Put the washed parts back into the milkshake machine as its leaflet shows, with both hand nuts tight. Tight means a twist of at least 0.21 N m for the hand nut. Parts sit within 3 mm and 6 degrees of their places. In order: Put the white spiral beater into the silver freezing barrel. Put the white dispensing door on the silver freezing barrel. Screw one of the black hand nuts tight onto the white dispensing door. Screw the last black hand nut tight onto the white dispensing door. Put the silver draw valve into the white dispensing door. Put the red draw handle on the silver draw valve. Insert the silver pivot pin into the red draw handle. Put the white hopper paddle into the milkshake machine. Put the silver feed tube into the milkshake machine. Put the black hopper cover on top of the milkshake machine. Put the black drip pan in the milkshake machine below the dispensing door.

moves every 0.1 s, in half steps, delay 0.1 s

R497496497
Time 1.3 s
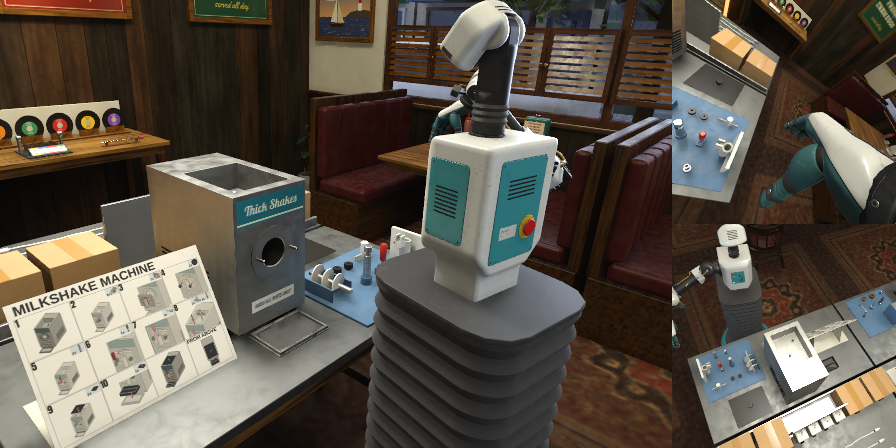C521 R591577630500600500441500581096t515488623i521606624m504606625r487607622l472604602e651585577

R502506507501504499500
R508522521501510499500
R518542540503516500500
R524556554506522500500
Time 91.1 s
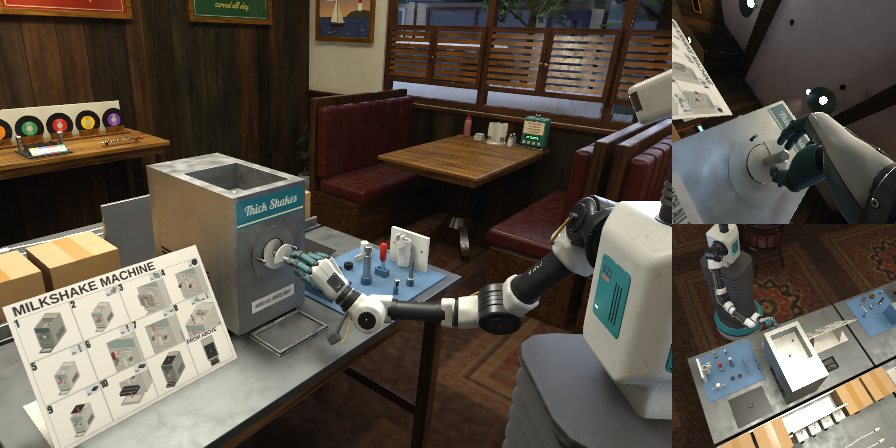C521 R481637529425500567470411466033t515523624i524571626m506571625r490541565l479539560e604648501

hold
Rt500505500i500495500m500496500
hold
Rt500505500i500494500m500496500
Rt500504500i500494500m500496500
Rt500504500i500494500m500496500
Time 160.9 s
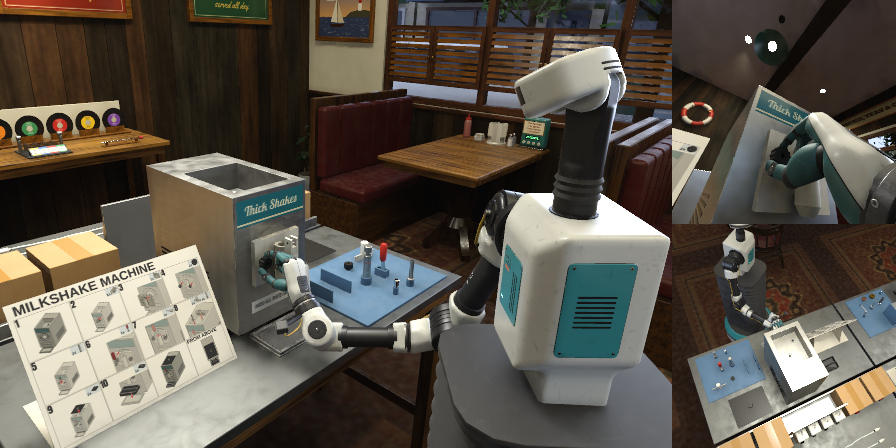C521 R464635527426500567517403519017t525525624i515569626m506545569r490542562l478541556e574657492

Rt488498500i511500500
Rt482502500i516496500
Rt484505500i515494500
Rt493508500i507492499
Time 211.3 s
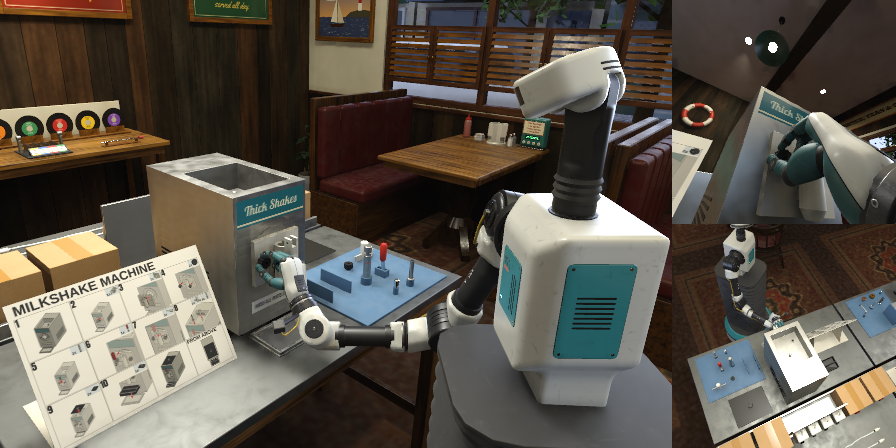C521 R462633526426499567517403518005t527534622i517562625m506545569r490542562l478541556e573657493

Ri498506500
Rt496494500i501503500
Rt495497500i503501500
Rt495498500i504501500
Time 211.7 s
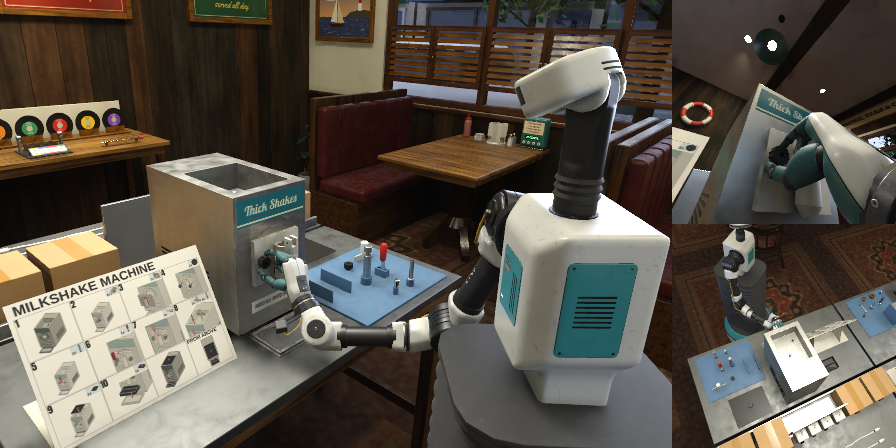C521 R463635528426500567517403519020t524523624i515570625m506545569r490542562l478541556e573657493

Rt500501500i499500500
Rt496501501i498501500m500499504r500500502l500499501
Rt494501501r500498503l501498503
Rt494500500i499501500m500500502r500499503
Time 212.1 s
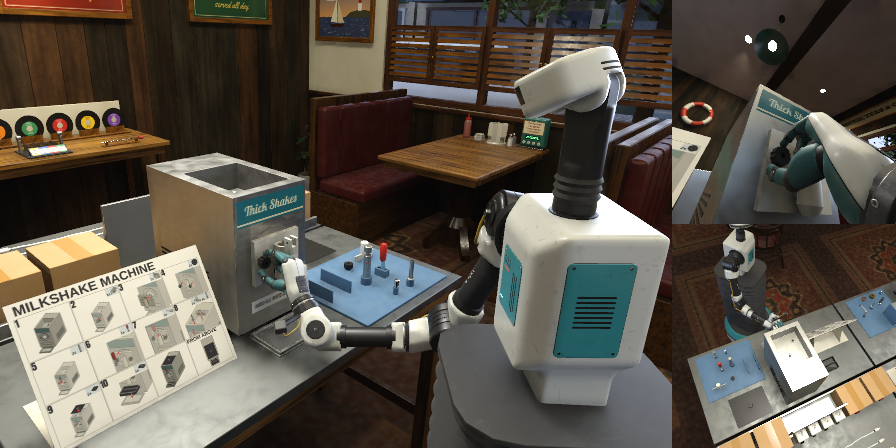C521 R463635527426500567517403519020t520522624i516571625m506544572r490541564l478540557e573657492

R500498500m500500502l501499502
R497498500
hold
hold
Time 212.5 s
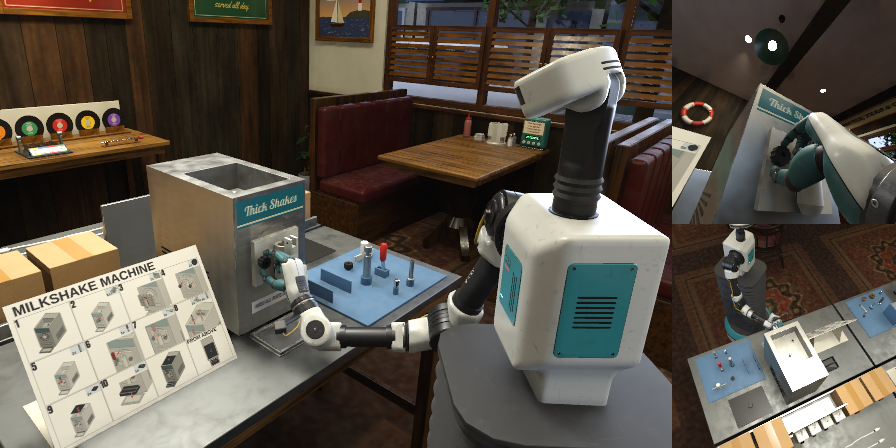C521 R462635527426500567517403519020t515522624i515571626m507544574r490540566l479539559e573657492

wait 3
Rt500504500i500495500
hold
Rt500504500i500497500
R501498498t500501500i500500499
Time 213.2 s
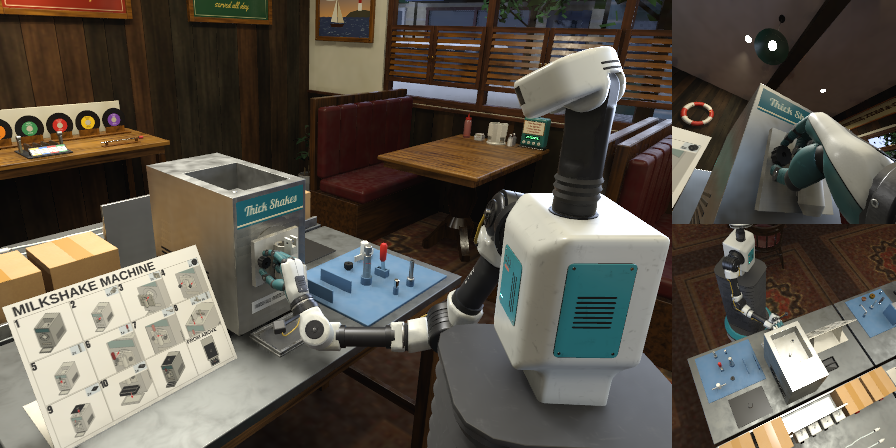C521 R462635527426500567517403519016t515526624i515570625m507544574r490541566l479539559e573657492

Rt500509498i501488497m500500499r500500499
Rt502521493i504475492m500500497r500500497l500500498
Rt503532487i506464485
Rt503532487m500500497r500500497l501500497
Rm500500497r500500497
Rm500500497r500500497l501501497
Rm500500497r500500497
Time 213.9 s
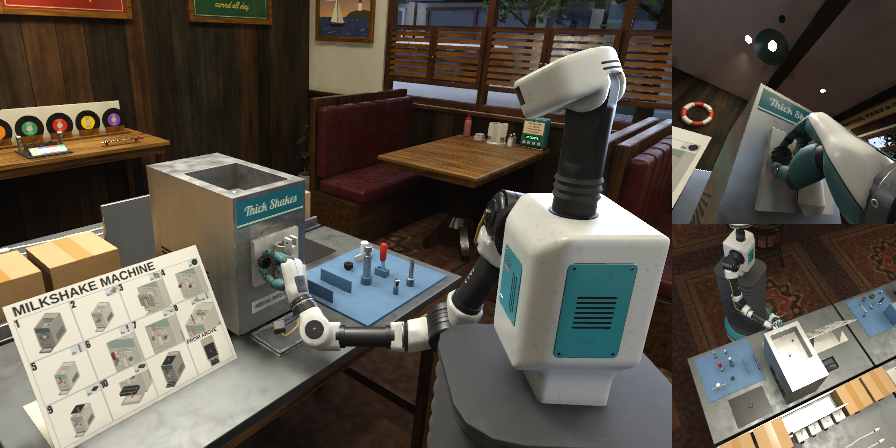C521 R462635527426500567517403519013t516528624i516568625m507544569r490540561l479539555e573657493

hold
Rm500500497r500501497l500500498
hold
R503498497496500505500m500500497l500501498
R501498498490500510500m500500497r499501498
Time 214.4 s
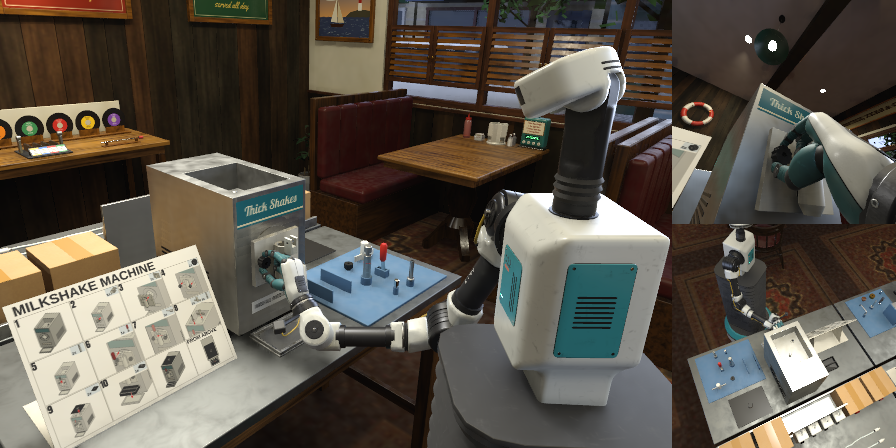C521 R462635527426500567517403519013t516528624i516568625m507544565r491541558l479540553e572657492

R501498498486500514500
R501498498484500513500
R503498500484500513500t505531487m500501500r500501499l500501499
R503498500483500514500
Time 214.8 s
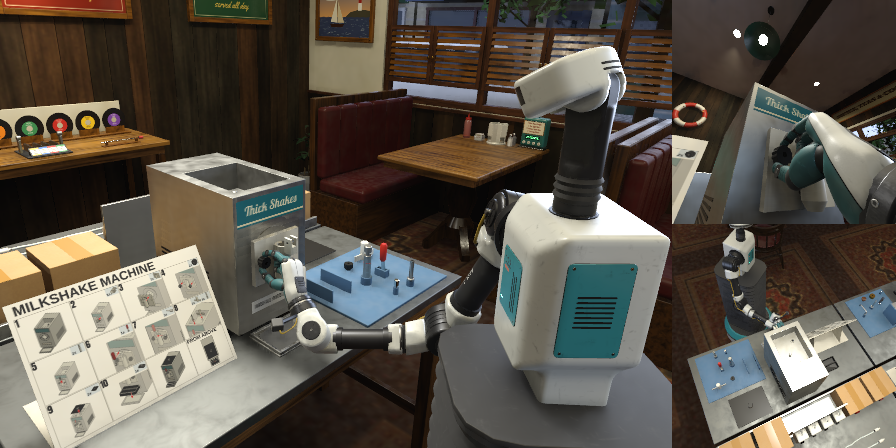C521 R462635527426500567525407527013t513528624i516568625m507544563r490542556l479541552e570657490

R503500500484500516500
R501500498484500516500
R503500500484500513500
R503500500483500514500
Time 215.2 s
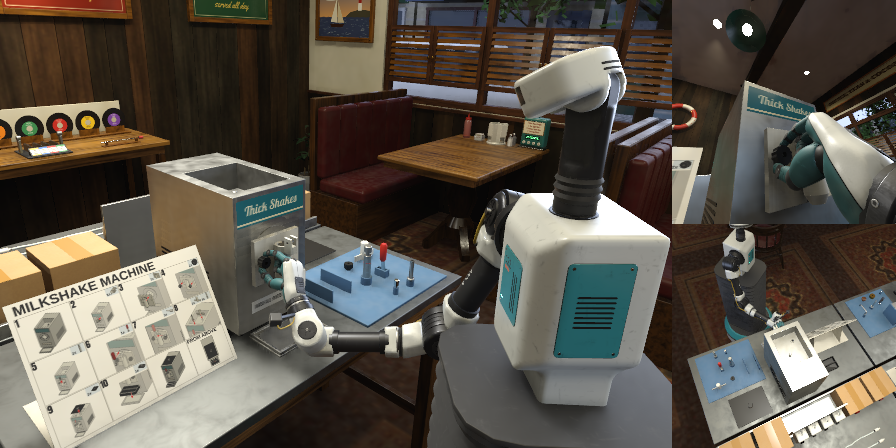C521 R462635527426499567534413536013t512528623i516568625m507545563r490543556l478542551e568657487

R503500500483500514500t509531487
R502500501483502514500
R502500501485502511500
R502500501490500510500
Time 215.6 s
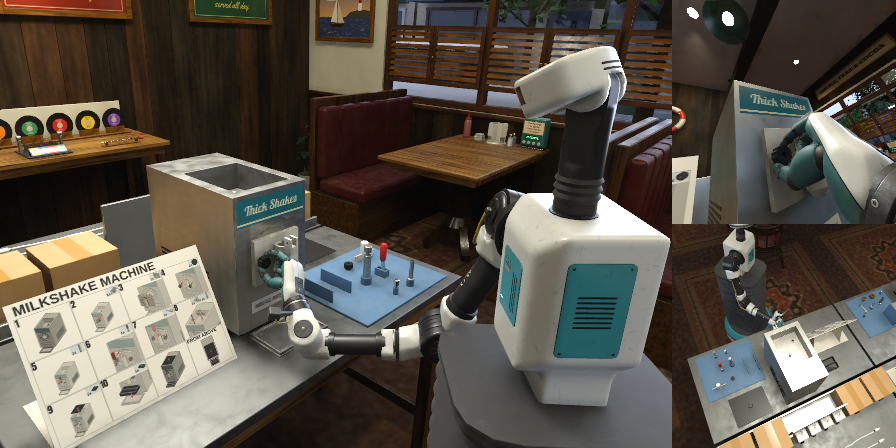C521 R462635527426500567541421545013t513528624i517568625m507545563r490543556l478542551e566657484

R502500501492500506500
R502500501493500505500
R500500500493500505500
R501500498493500505500t510531487
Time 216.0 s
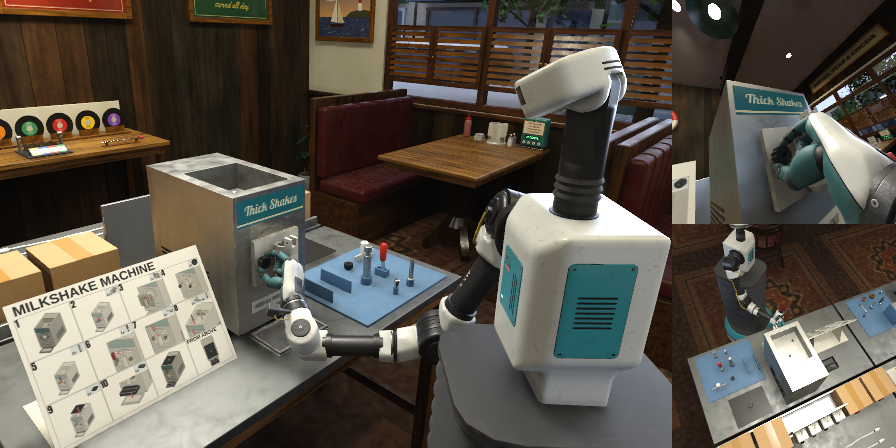C521 R462635527426499567544424548013t513528624i517568625m507545563r490543556l478542551e565657484

R501500498493500505500
R500500500493500505500
R500500500493500505500
R501500498493500505500
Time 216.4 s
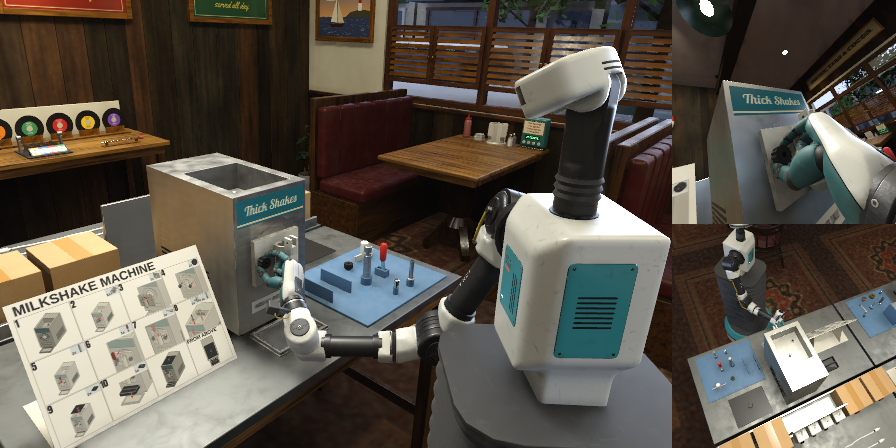C521 R462635527426499567546427550013t513528624i517568625m507545563r490543556l478542551e564656483

R501500498492500506500
R500500500492500506500t511532487i504467486
R500500500493500505500
R501500498493500505500
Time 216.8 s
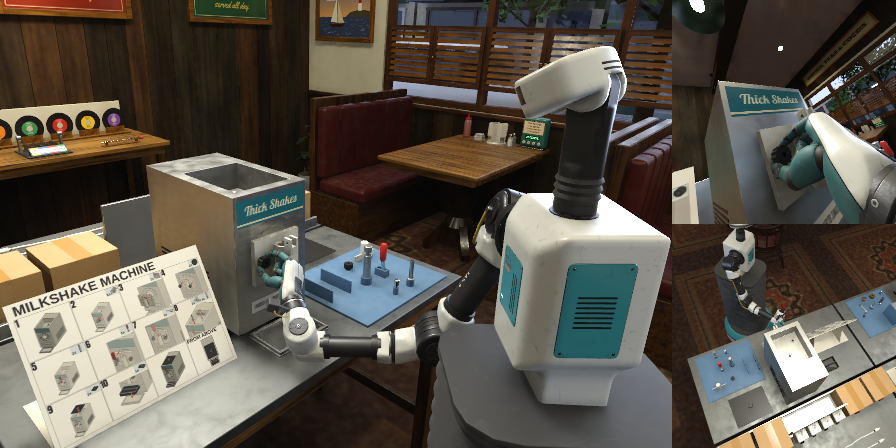C521 R462635527426499567549431553013t514528624i517568625m507545563r490543556l478542551e563656482

R501500498493500505500
R500500500492500506500
R500500500492500506500
R501500498492500506500
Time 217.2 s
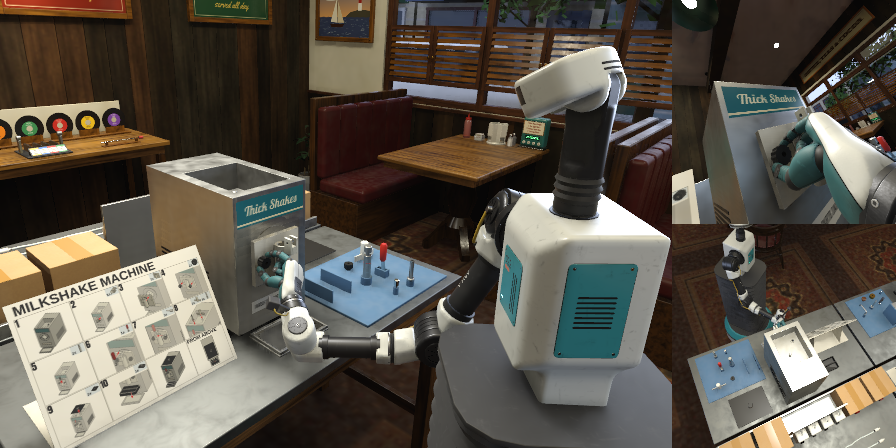C521 R462635528426500567551434555013t514528624i517568625m507545563r490543556l478542551e563656481

hold
Rt512532486
hold
hold
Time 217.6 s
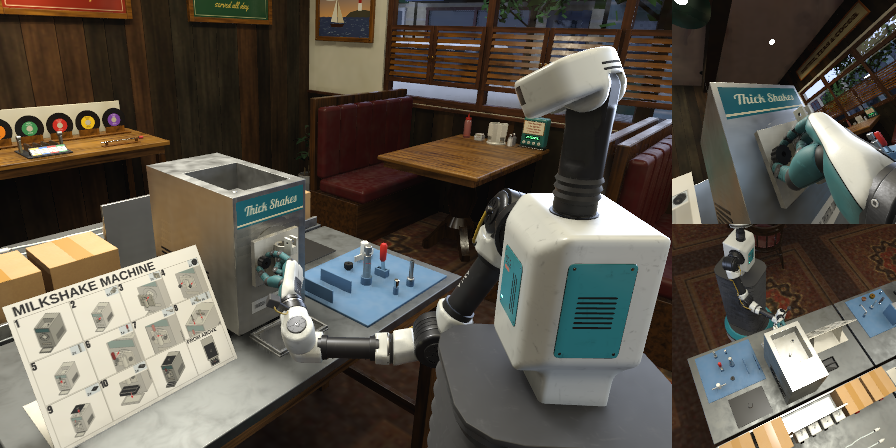C521 R462635528426500567552436557013t514528624i517568625m507545563r490543556l478542551e563656481

Rt508522493i502477493
Rt501505499i500494499
Rt499498500i500501500
Rt500496500i500503500
Rt500491500i500506500m500500501r500500501l500500501
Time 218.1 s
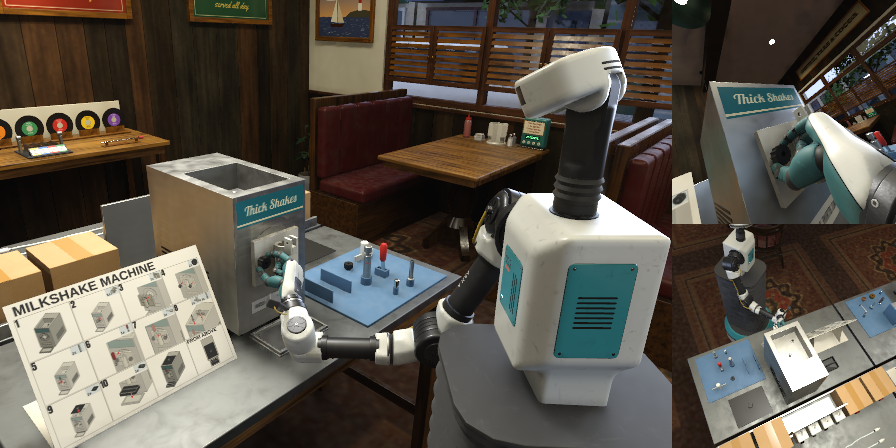C521 R462635528426500567552436557016t514527624i517570626m507545563r490543556l478542551e563656481

Rt501490500i499509499m500499505r500500503l500498504
Rt501493500m500500506r500497505l500499503
R501494498i499501500m500500506r500498506l501498505
R506494492m500500505r500499503l500500503
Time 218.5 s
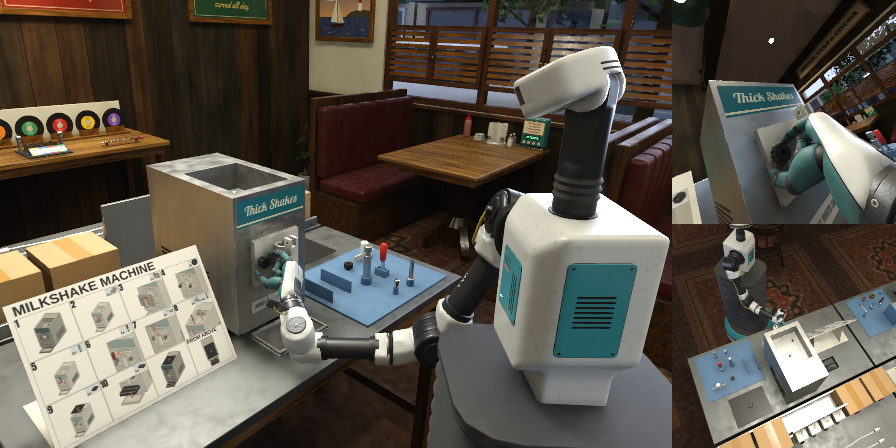C521 R462635528426500567552437557030t515517624i516579625m507545568r490541560l478540554e562656480

R522494477m500499505r500500502l500500503
R540494461t500500501r500500502l500500502
R557496453
R566498458498502496500r500500502
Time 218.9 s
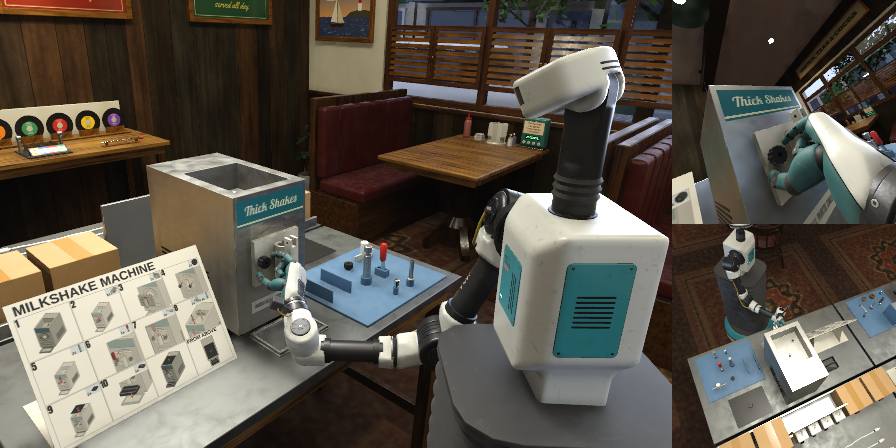C521 R467635523426500567552437557029t515517624i516577626m507544574r490540563l478540558e569659477

R577506473495506491500t500501500r500500502l501500501
R582512492489512485500r500500502
R584520517480518483500
R576524537474520484500
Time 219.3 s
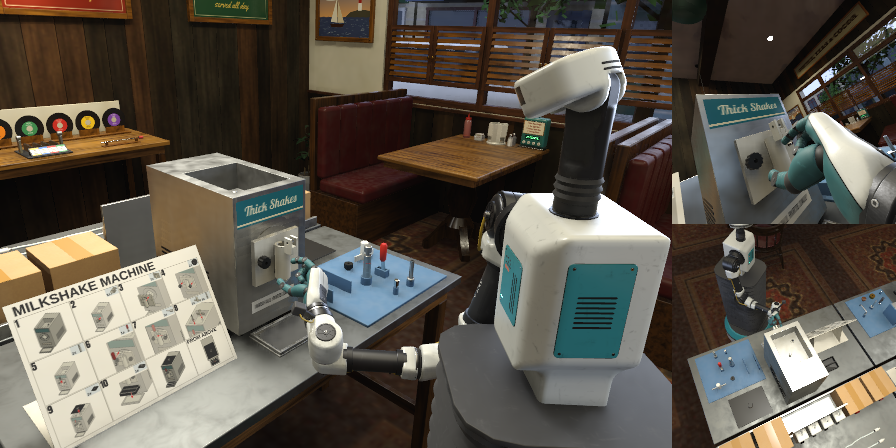C521 R482637519430509571550436558028t515517625i516577626m507544574r490540566l479540559e582662472

R564528545470520483500
R551528542469518485500
R536522535472514487500
R524514525479512491500
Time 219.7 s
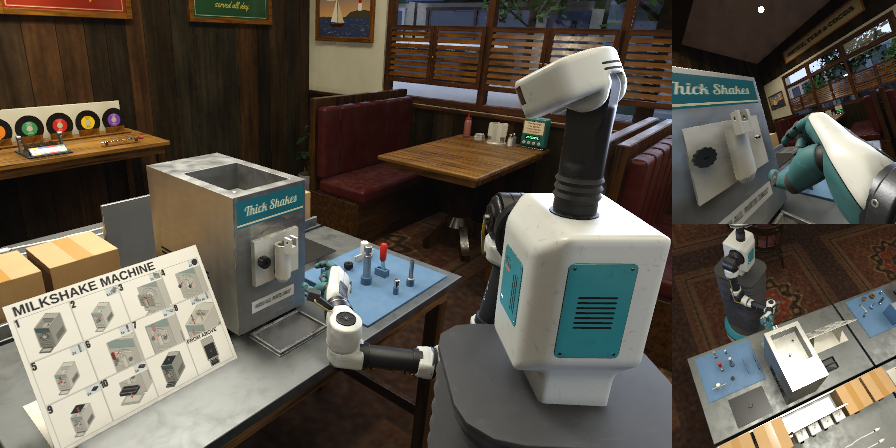C521 R494644528441531574551443564028t515517625i516577626m507544574r490540566l479540559e587662474

R513506513
R503500503497504497500
hold
hold
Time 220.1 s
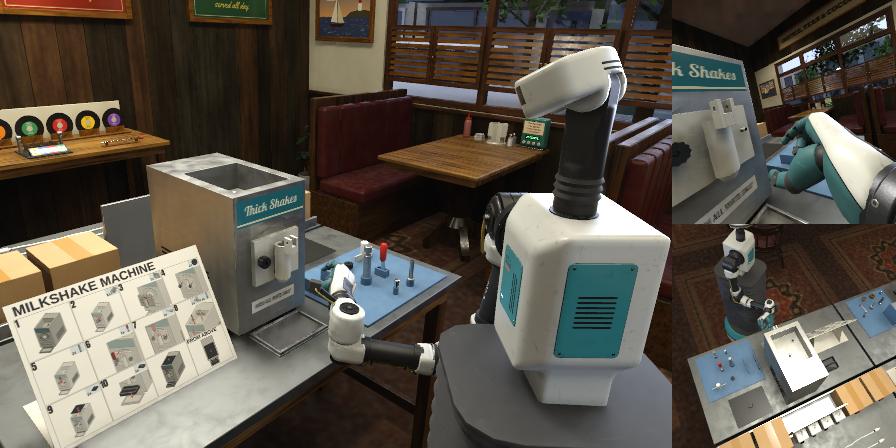C521 R497646531445538574551445566028t515517625i516577626m507544574r490540566l479540559e586662475

hold
B497498502
B493494505
B488490508
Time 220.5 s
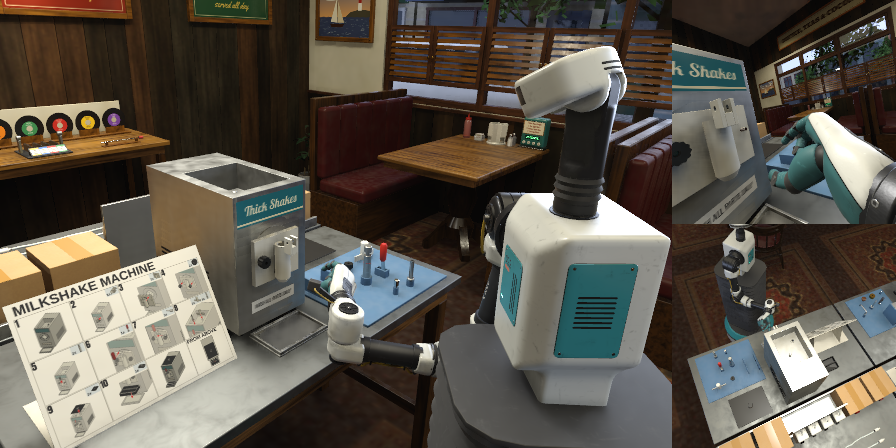C521 R496646531445538574551445566028t515517625i516577626m507544574r490540566l479540559e587662475

B483486511
B479482514
R504496498 B475478517
B472475519
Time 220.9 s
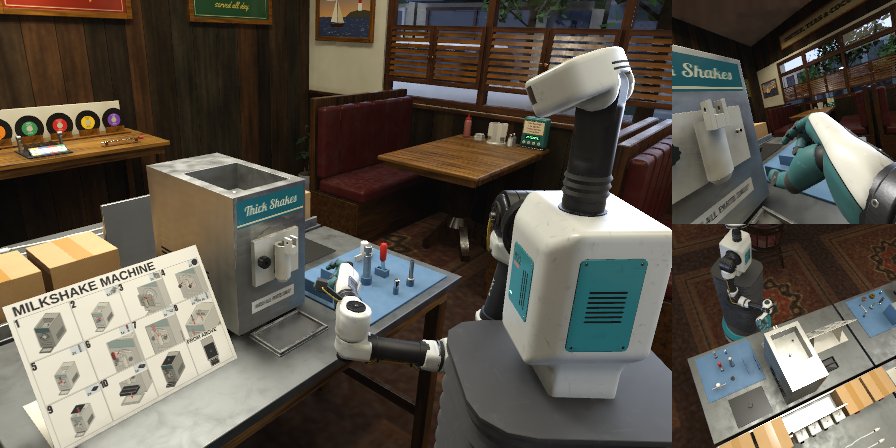C521 R501646533442538572549445568028t515517625i516577626m507544574r490540566l479540559e594662482

B469473521
B466470523
B463468525
B462466526
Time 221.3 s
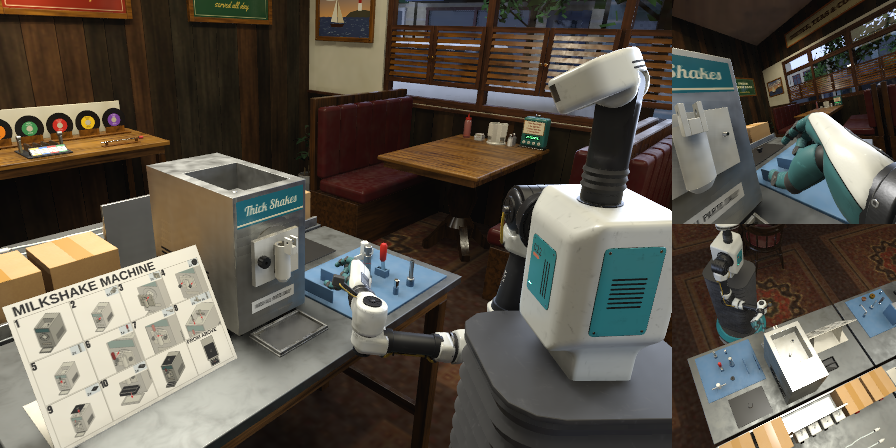C521 R507646539438538569545445571028t515517625i516577626m507544574r490540566l479540559e604662493

B460465527
B460465527
B460465528
B460464528
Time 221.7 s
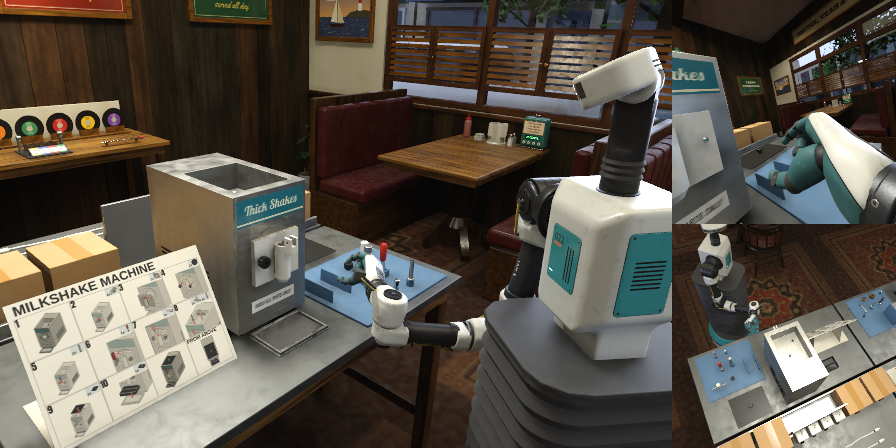C521 R516646546433538564539445574028t515517625i516577626m507544574r490540566l479540559e615662508

B460465527
B461466526
B463468525
B466470523
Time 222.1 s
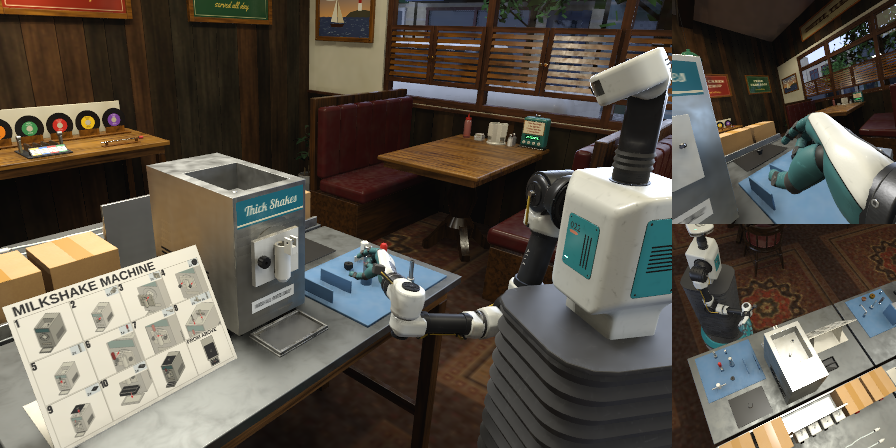C521 R523646553428538558533445577028t515517625i516577626m507544574r490540566l479540559e625662523

B469473521
B472476519
B475479517
B479482514
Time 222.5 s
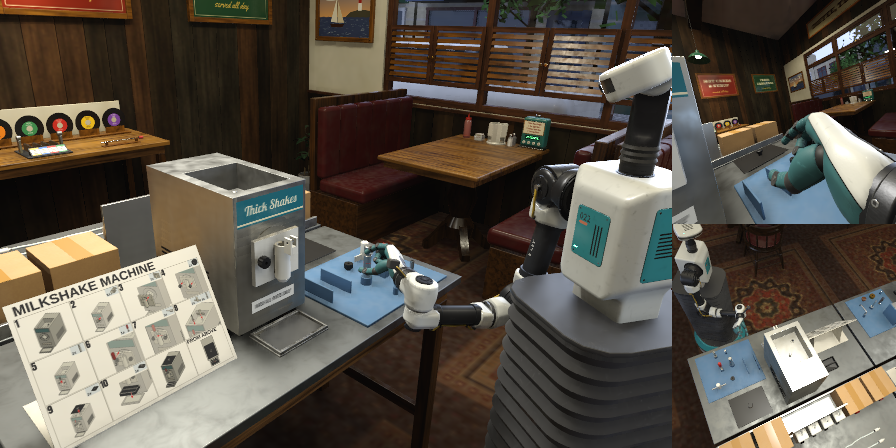C521 R529646559425538554529445579028t515517625i516577626m507544574r490540566l479540559e632662534

B484486511
B488489508
B493494505
hold
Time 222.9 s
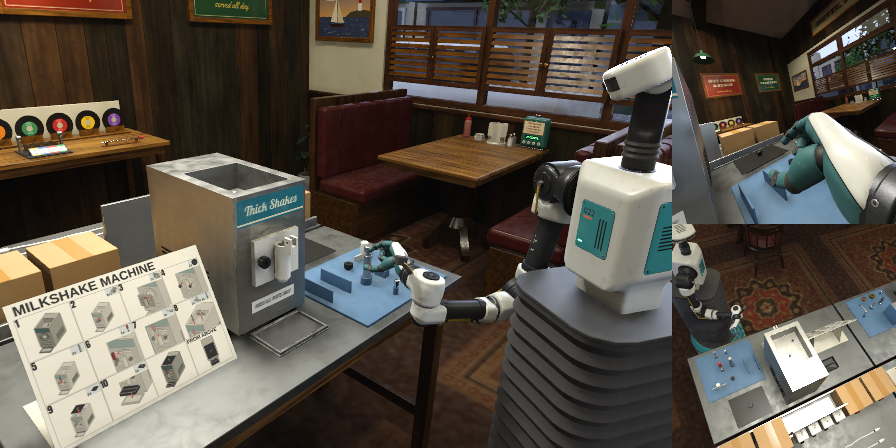C521 R531646562423538551526445580028t515517625i516577626m507544574r490540566l479540559e635662540

hold
hold
hold
hold
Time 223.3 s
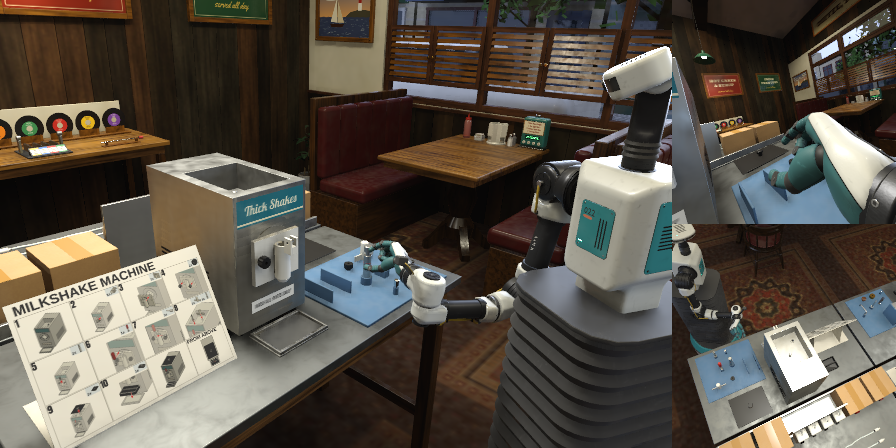C521 R531646562423538551526445580028t515517625i516577626m507544574r490540566l479540559e635662540

hold
hold
hold
R500496500t500499500i499501500
R497492511498502492500
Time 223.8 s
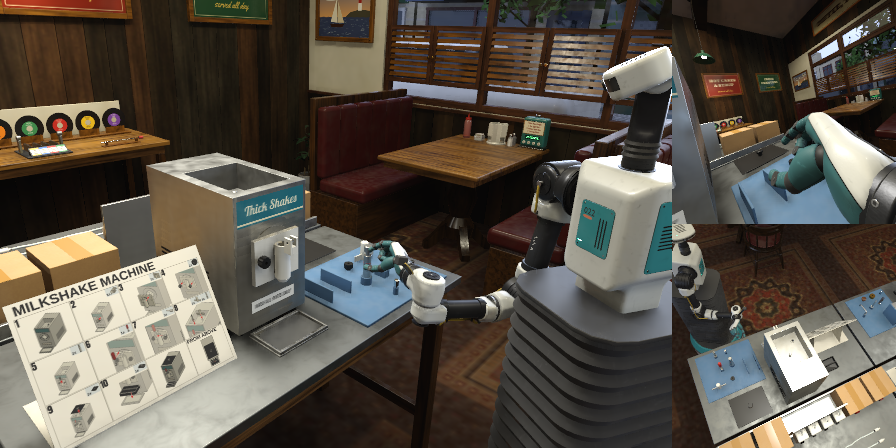C521 R531646562423538551526445580028t515517625i516577626m507544574r490540566l479540559e635662540

R492490526494506482500
R485488541489508474500
R482490552485510467500
R480490556481510465500
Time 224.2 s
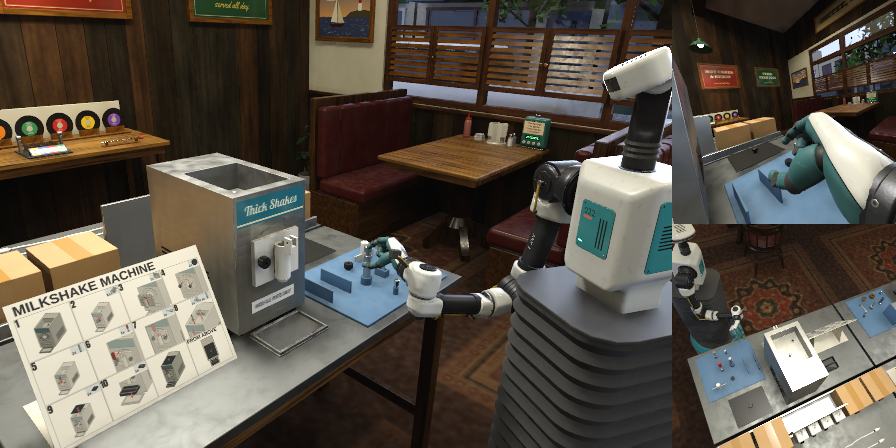C521 R529645568430550552522446581029t515517625i515577626m507544574r490540566l479540559e628661544

R480492556480508466500
R477496560478508467500
R478500564478508467500
R475504568475508466500
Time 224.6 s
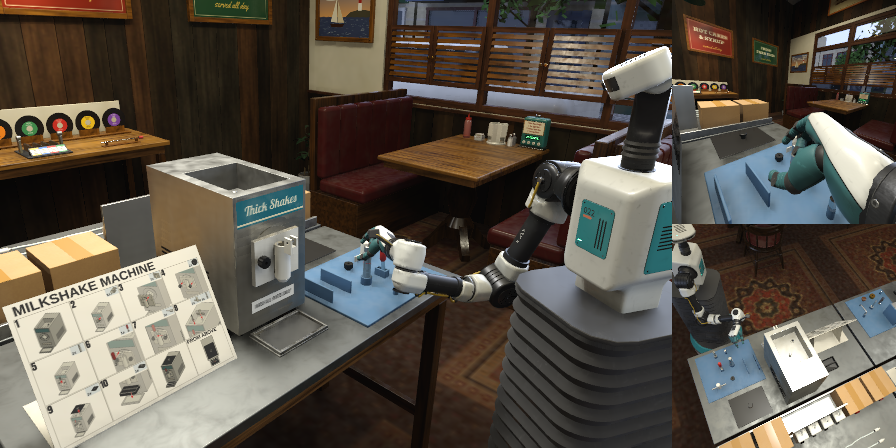C521 R525646580447571547515454587029t515517625i515578626m507544574r490540566l479540559e616656555

R476510570475510466500
R479514575476512468500
R484518579477512469500
R488524586475512470500
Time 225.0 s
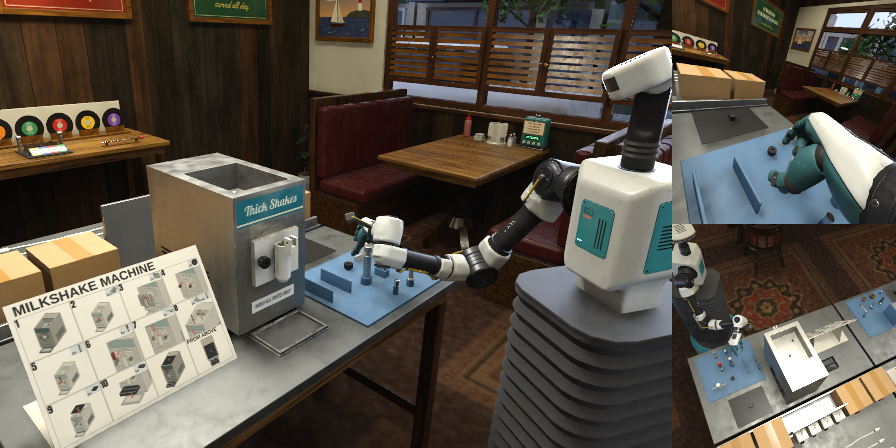C521 R521649594468587537512465593029t515517625i515578626m507544574r490540566l479540559e605647567

R490530589474514471500
R494538592472514472500
R493546595470514476500
R496554591470512481500
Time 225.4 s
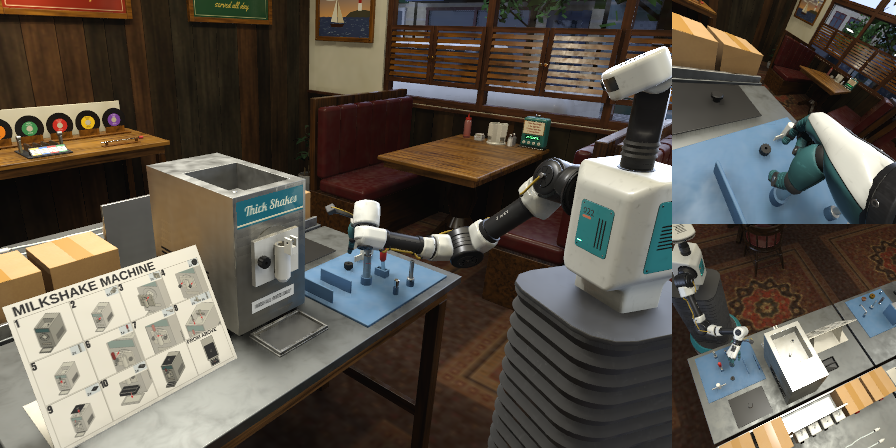C521 R519657611489597522515480597029t515517625i515578626m507544574r490540566l479540559e598637577

R499558584470510485500
R502554566474508492500
R505542548482506497500
R505522525490502499500
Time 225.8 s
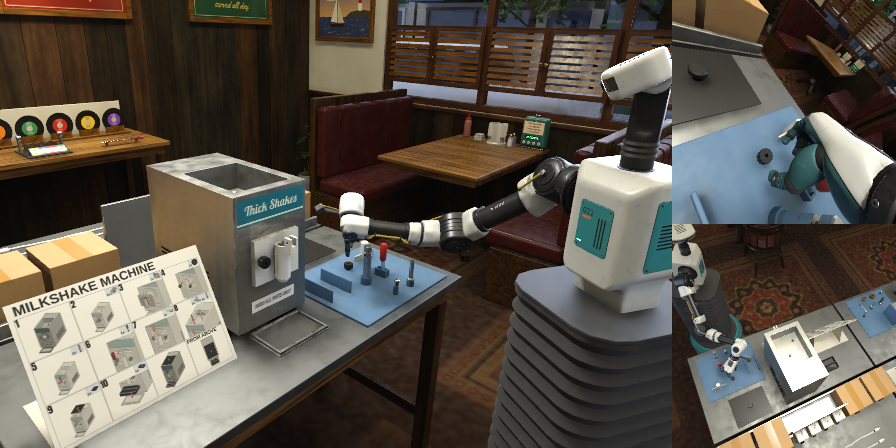C521 R519669626500600503521497598029t515517625i515578626m507544574r490540566l479540559e593630580

hold
R502496499
hold
hold
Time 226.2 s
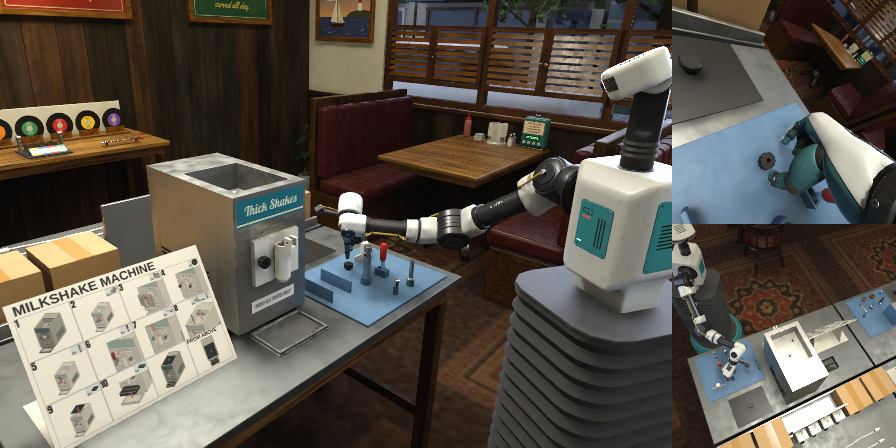C521 R519671628500600500521500598029t515517625i515578626m507544574r490540566l479540559e592630581

R503516498
R503532498
R505542497
R506536499
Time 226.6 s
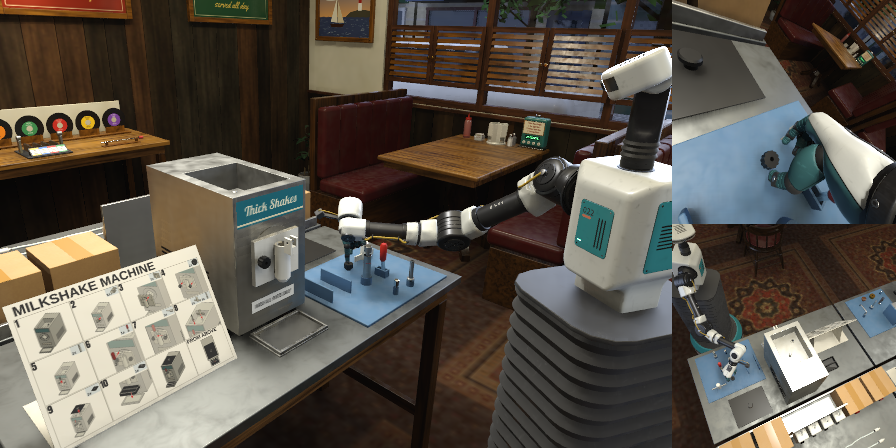C521 R519676628500600500521500598029t515517625i515578626m507544574r490540566l479540559e592631579

R504532500
R502526499
R501516497
hold
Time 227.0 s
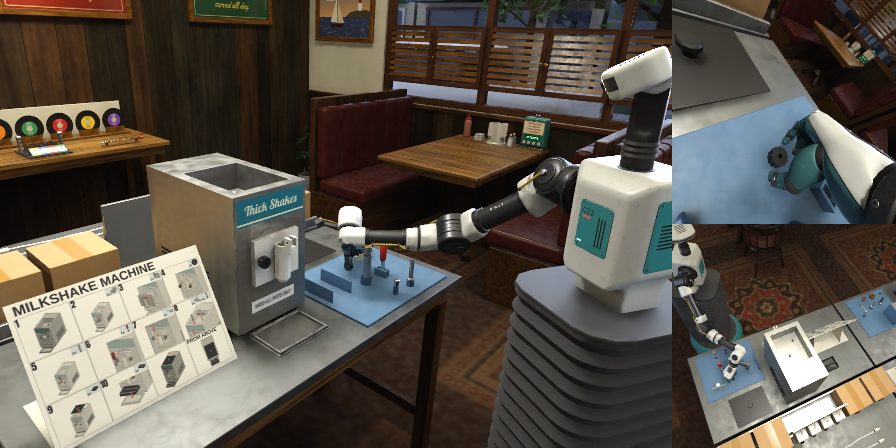C521 R519683628500600500521500598029t515517625i515578626m507544574r490540566l479540559e592632577

hold
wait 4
R504494500
hold
hold
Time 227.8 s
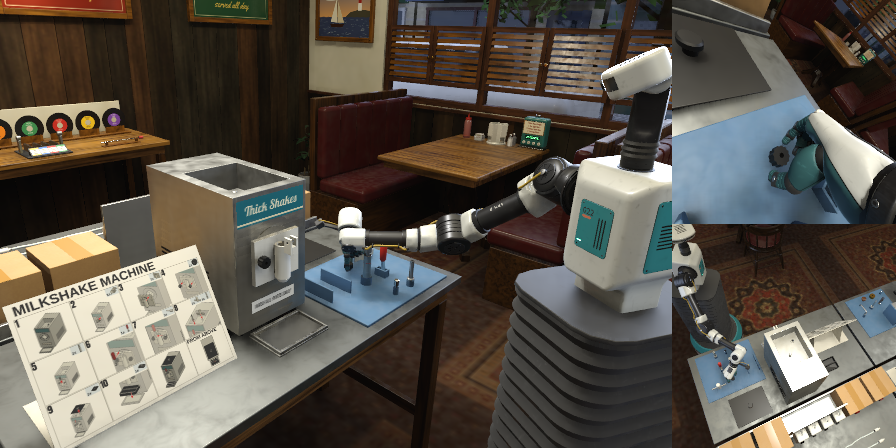C521 R520682628500600500521500598029t515517625i515578626m507544574r490540566l479540559e592632577

hold
Rt500505500i500494500
hold
Rt500505500i500494500
Rt500505500i500494500
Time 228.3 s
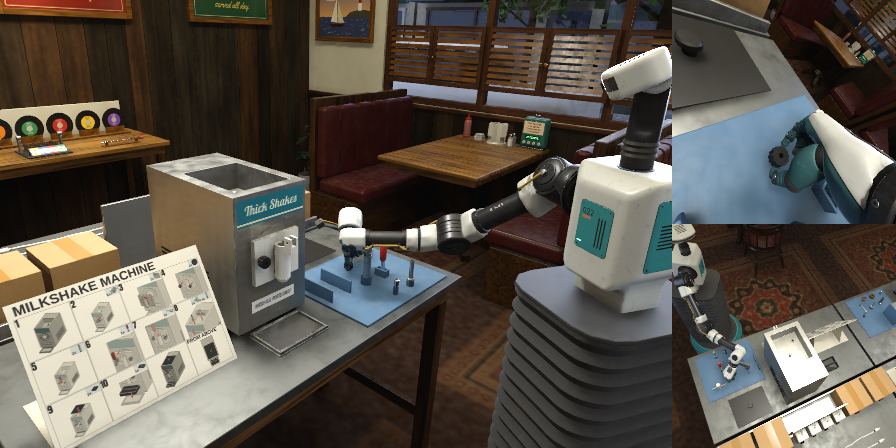C521 R520682628500600500521500598021t515521625i515572626m507544574r490540566l479540559e592632577

Rt500504500i500494500
Rt500505500i500494500
Rt500501500i500498500
Rt501511497i502488497m500500499r500500499
Rt502521494i504478493m500500497r500500497l500500497
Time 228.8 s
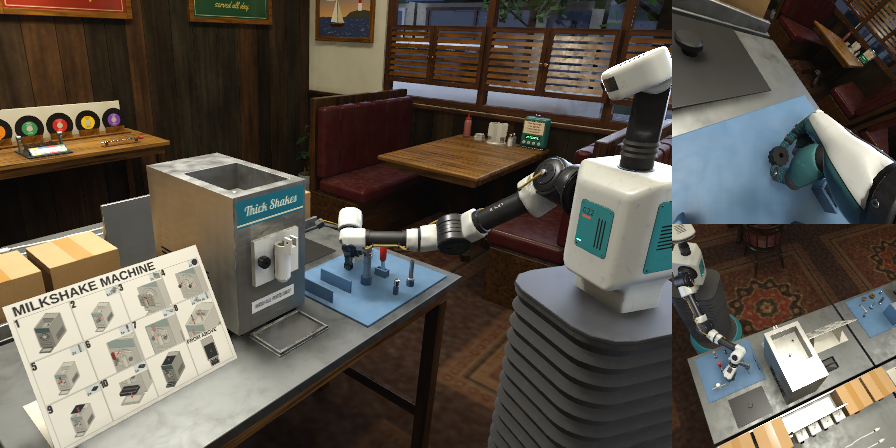C521 R520682628500600500521500598017t515524625i515568626m507544574r490540566l479540559e592632577

Rt503529490i505472489
Rm500500497r500500497
Rt502528490i503471488m500500497r500500497l501500498
Rt503521494i500478492m500500497l501501498
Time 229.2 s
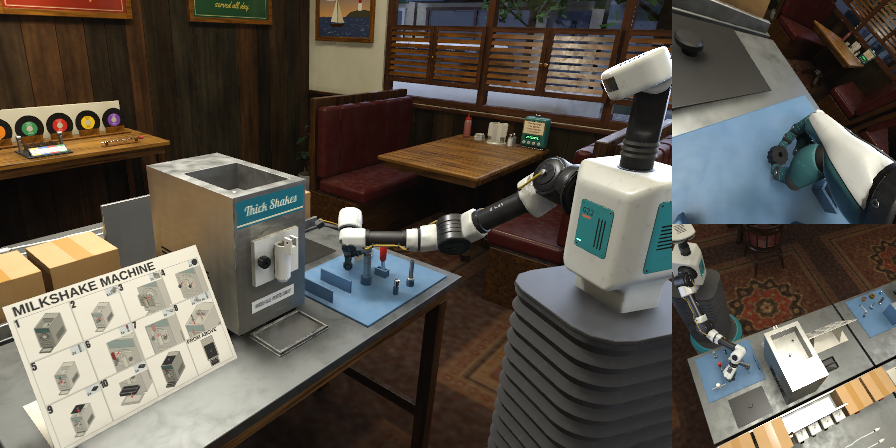C521 R520682628500600500521500598013t514526624i519566626m507544570r490540562l479540556e592632577

Rt504512497i497486495m500500497r500500497l500501498
Rt506512497m500500497l500500498
Ri500486496m500500497r500501497l500500498
R501484497t502514497i501487497m500500497l500501498
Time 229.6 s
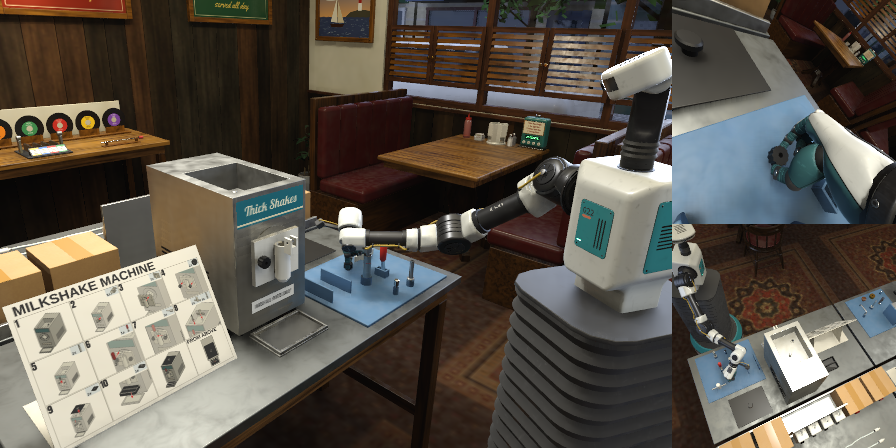C521 R520682628500600500521500598015t516525624i515566625m507544566r490540559l479540553e592632577

R499462494503500501500
R495444484509496499500m500501498r499501498l500501499
R493438469518488499500
R489434453525482499500
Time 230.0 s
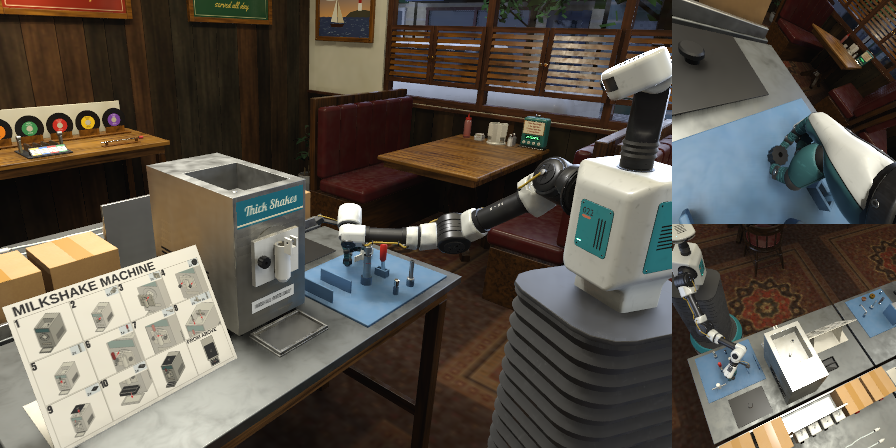C521 R519676627500600504519496598015t517525624i515566626m507545563r490541557l478542552e593633578

R486428445531480501500t500515496i502485495r500502499l500500499
R487426438534478503500t500518495i503482494
R489432430535476505500t500521494i503479493
R490438429534476506500t501524493i504477492
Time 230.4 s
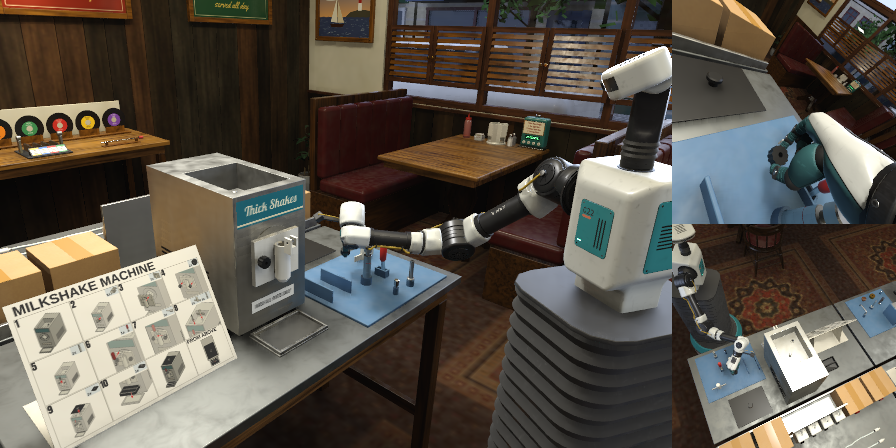C521 R516662617497597524506476597015t516525624i515566625m507545563r490543556l478542551e596638573

R494442434533476508500t502526491i505475490
R493444437533476508500t502529490i505472489
R494448439533474508500
R491452438535474507500t503528490
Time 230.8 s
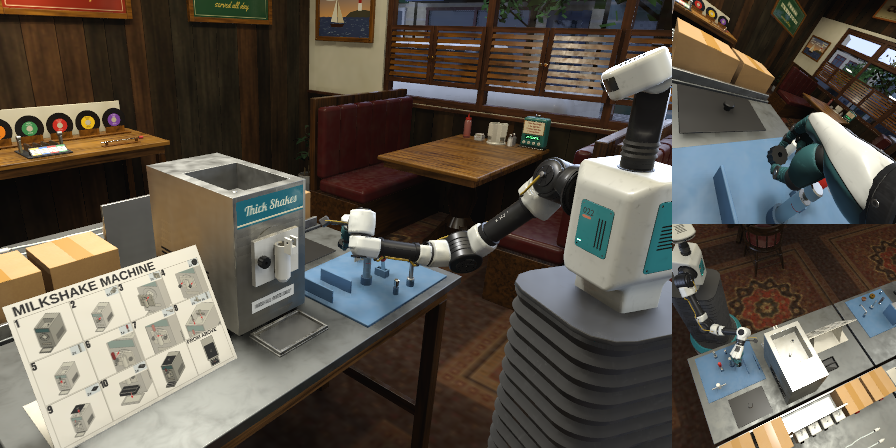C521 R514651605487589544492455589014t514526624i520566626m507545563r490543556l478542551e600644566

R492456440535474507500t506528490
R491458438535476507500
R489460439534476506500t509528490
R489466439535476505500
